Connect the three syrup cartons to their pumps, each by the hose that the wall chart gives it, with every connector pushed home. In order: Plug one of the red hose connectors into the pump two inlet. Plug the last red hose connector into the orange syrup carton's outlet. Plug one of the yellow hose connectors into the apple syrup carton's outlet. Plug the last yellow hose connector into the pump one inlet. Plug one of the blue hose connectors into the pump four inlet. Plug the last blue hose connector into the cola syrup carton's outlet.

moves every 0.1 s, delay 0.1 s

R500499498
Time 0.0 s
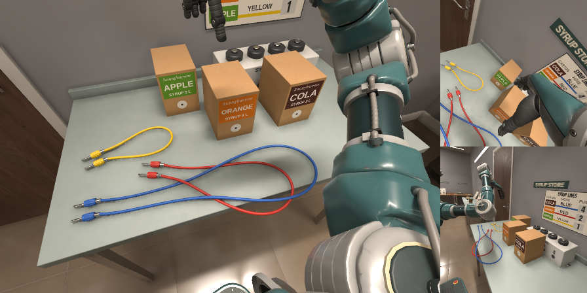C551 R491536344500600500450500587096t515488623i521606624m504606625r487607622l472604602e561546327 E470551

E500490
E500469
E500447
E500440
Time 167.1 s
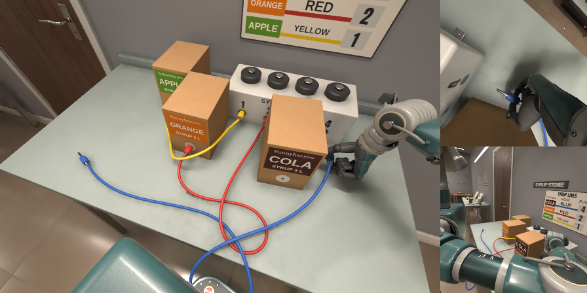C552 R573626327434568532563573474003t518534606i518559607m507545563r490542556l478542551e611558240 E533552

R498503499
hold
hold
hold
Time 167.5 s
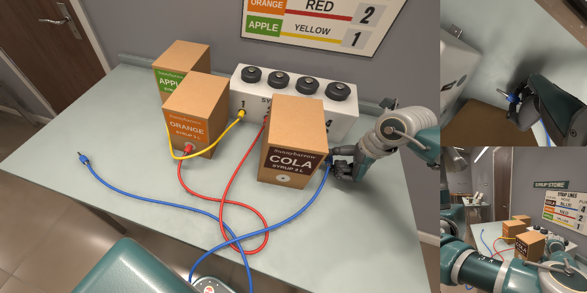C552 R572626327433567533562574475003t518534606i518559607m507545563r490542556l478542551e611557239 E533552

R499499509
R499499518501499500500
R498499525
R498500526501499499500
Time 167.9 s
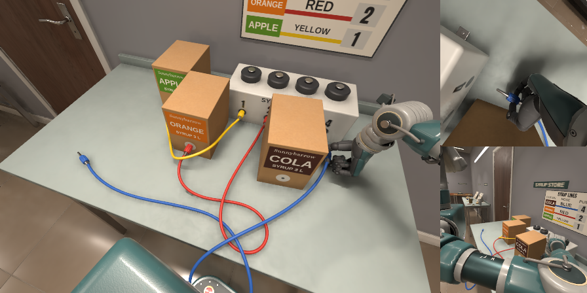C552 R573625333433567533562575476003t518534606i518559607m507545563r490542556l478542551e609558244 E533552

R499500523
R500500518
R500499511
R500499506
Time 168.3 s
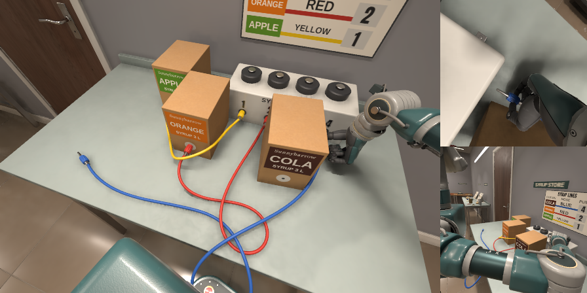C552 R573626341433567532563574476003t518534606i518559607m507545563r490542556l478542551e605559251 E533552

R501499505501500500500
R501499507
R501499508
R501499507
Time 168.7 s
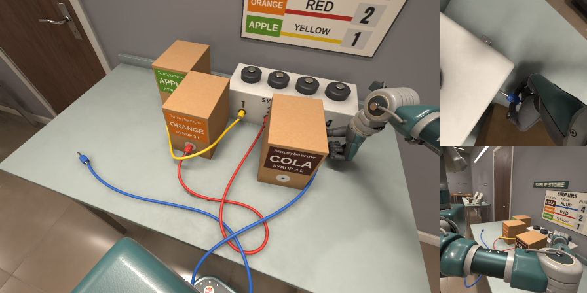C552 R574626344433567533563574477003t518534606i518559607m507545563r490542556l478542551e604560253 E533552

R501500506
R500500504
hold
R499499500
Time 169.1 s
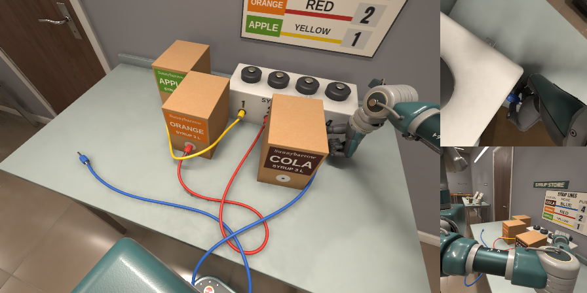C552 R574626346433567533563574477003t518534606i518559607m507545563r490542556l478542551e603560254 E533552

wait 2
R499499501
R500499504501503499500
R500500507501505499500
R501500508502507499500
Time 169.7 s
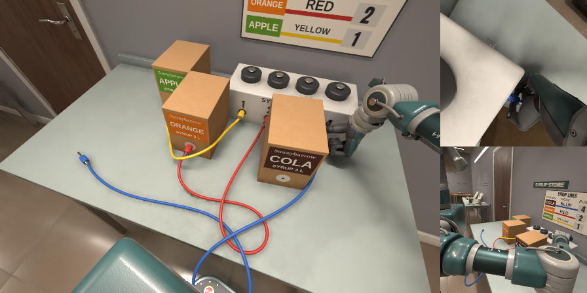C552 R575626347434567535562574476003t518534606i518559607m507545563r490542556l478542551e602560255 E533552

R503499509503508499500
R503499510502506499500
R503499510501503499500
R503498511
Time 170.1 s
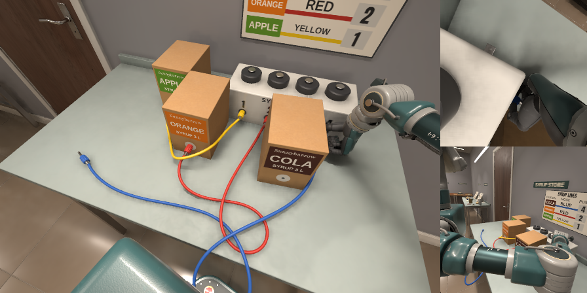C552 R576626350438567542561574472003t516534605i518559607m507545563r490542556l478542551e601560257 E533552

R504498512
R503498511
R503498510
hold
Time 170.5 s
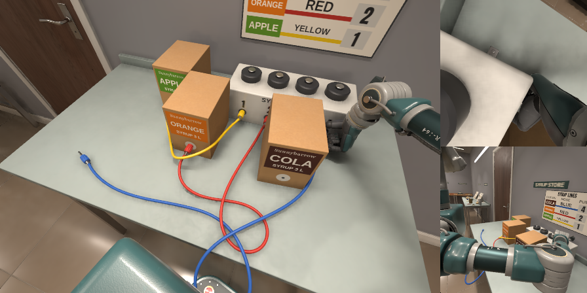C552 R577626353439567542561574471002t515534605i518559607m507545563r490542556l478542551e600561259 E533552

hold
R500498502501498500500
R499498497500496500500
R498498495499495500500
